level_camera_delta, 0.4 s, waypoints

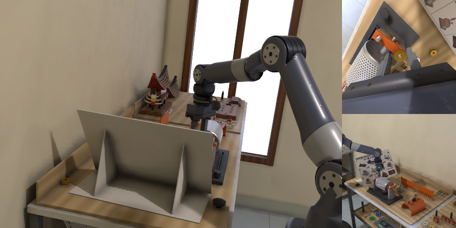R 141 472 1349, 0 100 0, -71 0 -71, 39. Base. Camera 634, 3 28 96, 100 -9 0

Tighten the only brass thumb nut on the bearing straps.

R500500500500437500496 B500500500
